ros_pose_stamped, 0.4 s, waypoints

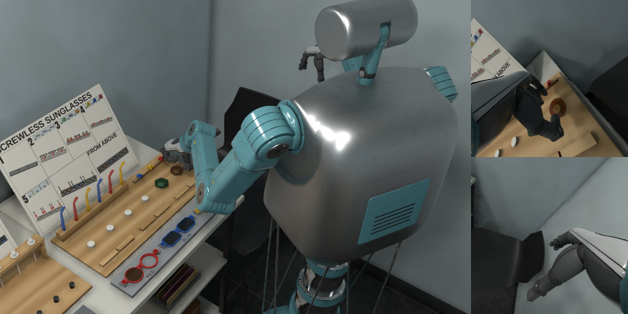R 485 -201 309, 0 0 -100, 100 0 0, 96, tips 15 -12 123, 21 106 124, 4 106 125. L 516 263 44, -1 0 -100, -85 -52 1, 32, tips 15 -14 109, 16 -79 109, 6 -44 74. Base. Camera -757 772 1264, 66 -38 -65, -45 -89 7
right_pose: {position: {x: 0.4853, y: -0.2011, z: 0.3088}, orientation: {x: 0.707, y: 0.707, z: 0.000, w: 0.000}}
right_gripper: {position: 0.0960}
right_thumb: {thumb_x: 0.0150, thumb_y: -0.0119, thumb_z: 0.1231}
right_index: {index_x: 0.0212, index_y: 0.1056, index_z: 0.1243}
right_middle: {middle_x: 0.0040, middle_y: 0.1061, middle_z: 0.1253}
left_pose: {position: {x: 0.5161, y: 0.2628, z: 0.0435}, orientation: {x: 0.873, y: -0.488, z: -0.002, w: 0.004}}
left_gripper: {position: 0.0318}
left_thumb: {thumb_x: 0.0152, thumb_y: -0.0144, thumb_z: 0.1085}
left_index: {index_x: 0.0155, index_y: -0.0789, index_z: 0.1091}
left_middle: {middle_x: 0.0064, middle_y: -0.0435, middle_z: 0.0740}
base: {forward: 0.0000, left: 0.0000, turn_left: 0.000}

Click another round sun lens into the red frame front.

left_pose: {position: {x: 0.5159, y: 0.2625, z: 0.0163}, orientation: {x: 0.873, y: -0.488, z: 0.000, w: -0.001}}
left_gripper: {position: 0.0320}
left_thumb: {thumb_x: 0.0151, thumb_y: -0.0142, thumb_z: 0.1086}
left_index: {index_x: 0.0153, index_y: -0.0791, index_z: 0.1091}
left_middle: {middle_x: 0.0064, middle_y: -0.0436, middle_z: 0.0736}
